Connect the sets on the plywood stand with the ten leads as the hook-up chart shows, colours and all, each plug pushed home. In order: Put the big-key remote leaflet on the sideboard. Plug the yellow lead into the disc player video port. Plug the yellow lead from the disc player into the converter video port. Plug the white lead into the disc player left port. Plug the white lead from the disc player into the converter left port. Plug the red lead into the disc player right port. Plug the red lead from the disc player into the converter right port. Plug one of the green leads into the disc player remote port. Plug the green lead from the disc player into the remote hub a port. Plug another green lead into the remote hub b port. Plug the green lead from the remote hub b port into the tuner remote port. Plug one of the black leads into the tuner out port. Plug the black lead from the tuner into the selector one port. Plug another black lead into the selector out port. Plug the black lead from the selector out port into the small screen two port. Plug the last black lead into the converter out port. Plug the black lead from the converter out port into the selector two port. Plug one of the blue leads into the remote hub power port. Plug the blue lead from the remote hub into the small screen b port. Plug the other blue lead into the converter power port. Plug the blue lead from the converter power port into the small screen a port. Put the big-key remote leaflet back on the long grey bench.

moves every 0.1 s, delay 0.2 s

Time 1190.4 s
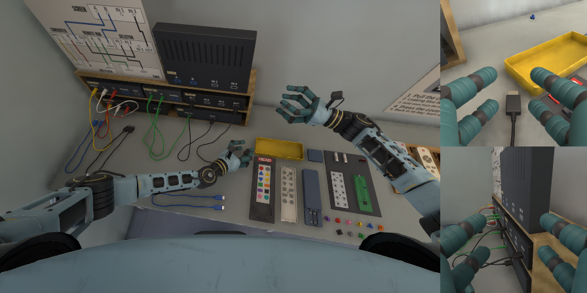C560 R551605353409491541541501591049t519467631i519533631m481533631r481467631e611589254 L525660334568531566569502428030t519523631i519477631m481477631r481523631e426603273 E500560

hold
hold
R498499499 L498499500
R497499499
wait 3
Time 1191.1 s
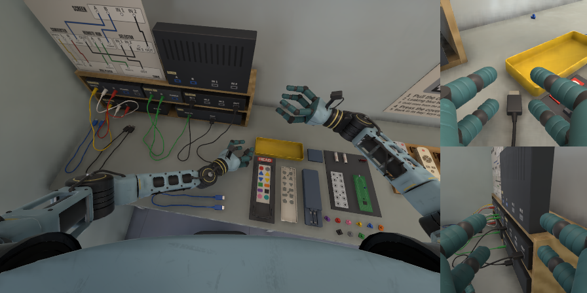C560 R551605353409491541541501591049t519467631i519533631m481533631r481467631e611589254 L525660334568531566569503428030t519523631i519477631m481477631r481523631e426603273 E500560

R499499498
hold
Li500501500r500499500
L500500499
R499499499 L501501500t500499500m500502500
L502503500500499500500i500501500m500501500r500499500
L503503501t500499500
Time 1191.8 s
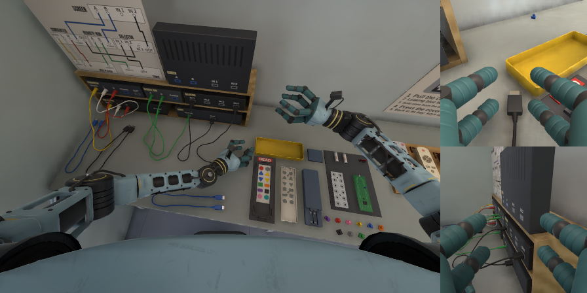C560 R550605353409491541541501591049t519467631i519533631m481533631r481467631e611589254 L525660334568531566569503428029t519523631i519477631m481477631r481523631e426603273 E500560

L503504501t500497499i500504499m500504499r500496499
L503504502t500499500i500501500m500501500r500499500
L503504501500500501500t500499500i500501500m500502500r500499500
L503504501t500496499i500506498m500506498r500494498
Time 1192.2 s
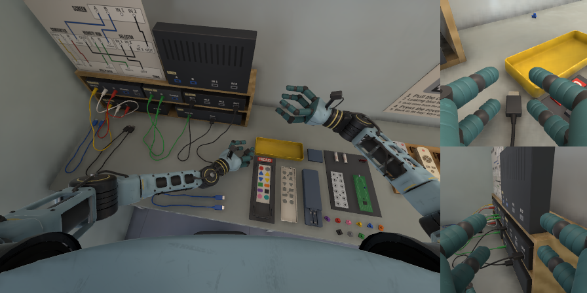C560 R550605353409491541541501591049t519467631i519533631m481533631r481467631e611589254 L526662335568531567570503428025t519521631i519479631m481480631r481521631e428604273 E500560

L502505501t500499500i500501500m500501500r500499500
L502506501499499500500m500499500
L502507501i500498501r500502501
L502506501
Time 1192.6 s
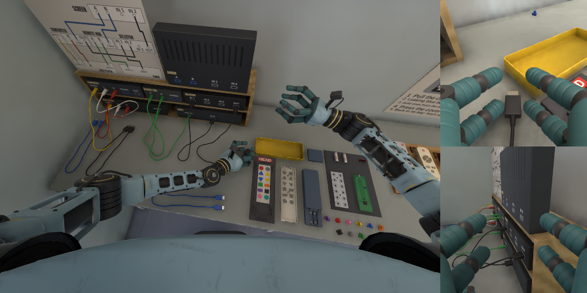C560 R550605353409491541541501591049t519467631i519533631m481533631r481467631e611589254 L527663336567532567570503428022t519519631i519481630m481482631r481519630e430604273 E500560

L501505500500500500500
L500504500
hold
hold
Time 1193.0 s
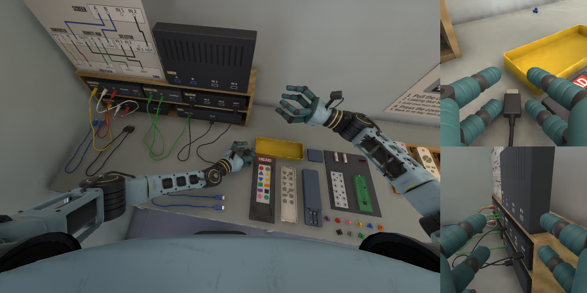C560 R550605353409491541541501591049t519467631i519533631m481533631r481467631e611589254 L528665336567532567570502429023t519520631i519480631m481480631r481520631e432605273 E500560

hold
L499499499
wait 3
L498500499
L498501499
L498502499
hold
